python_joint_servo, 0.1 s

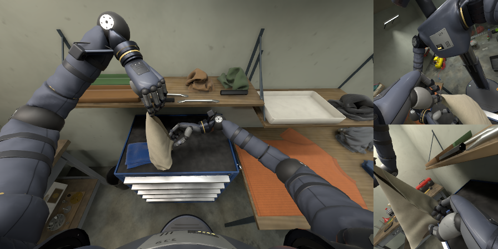R joints 43 26 -57 86 120 -56 2, 437 60 1183, -71 63 -31, 66 75 1, 18, tips 15 30 124, 21 64 125, 4 61 125, -12 61 122, -28 63 109. L joints 81 33 -53 93 130 -107 -61, 411 107 1391, -11 -10 -99, 73 67 -15, 0, tips 17 -42 125, 23 -54 126, 4 -45 125, -12 -47 122, -28 -49 109. Torso joints 939. Base. Head 0 49. Camera 129 0 1648, 66 0 -75, 0 -100 0
right.servo_j([0.749, 0.462, -0.996, 1.503, 2.088, -0.983, 0.036])
right.gripper.move(0.018)
right.move_thumb(0.015, 0.030, 0.124)
right.move_index(0.021, 0.064, 0.125)
right.move_middle(0.004, 0.061, 0.125)
right.move_ring(-0.012, 0.061, 0.122)
right.move_little(-0.028, 0.063, 0.109)
left.servo_j([1.408, 0.577, -0.922, 1.632, 2.275, -1.860, -1.061])
left.gripper.move(0.000)
left.move_thumb(0.017, -0.042, 0.125)
left.move_index(0.023, -0.054, 0.126)
left.move_middle(0.004, -0.045, 0.125)
left.move_ring(-0.012, -0.047, 0.122)
left.move_little(-0.028, -0.049, 0.109)
torso.move(0.939)
base.move(0.000, 0.000, 0.000)
head.move(0.001, 0.849)

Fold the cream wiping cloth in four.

right.gripper.move(0.011)
right.move_thumb(0.015, 0.034, 0.124)
right.move_index(0.021, 0.061, 0.125)
right.move_middle(0.004, 0.056, 0.125)
right.move_ring(-0.012, 0.056, 0.122)
right.move_little(-0.028, 0.057, 0.109)
left.move_thumb(0.018, -0.066, 0.115)
left.move_index(0.020, -0.039, 0.120)
left.move_middle(0.005, -0.040, 0.122)
left.move_little(-0.027, -0.049, 0.109)
head.move(0.001, 0.848)
